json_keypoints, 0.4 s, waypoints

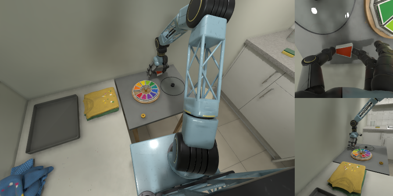R 770 -105 51, 0 -1 -100, 0 100 -1, 47, tips 0 -37 176, 30 97 175, 0 34 178, -30 98 175. Camera 10 186 825, 55 -13 -83, -23 -97 0
{"arm": {"points": [769.1, -104.1, 171.1, 769.5, -138.8, 51.4, 769.7, -71.7, 50.8], "thumb": [0.0, -36.8, 175.6], "index": [30.3, 97.3, 174.5], "middle": [0.0, 33.7, 177.9], "ring": [-30.3, 97.5, 175.2]}}

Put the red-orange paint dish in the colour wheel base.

{"arm": {"points": [753.2, -63.2, 217.8, 753.0, -90.3, 98.0, 752.7, -37.9, 97.6], "thumb": [0.0, -29.1, 173.9], "index": [30.3, 94.9, 175.5], "middle": [0.0, 21.7, 175.0], "ring": [-30.3, 95.6, 175.9]}}
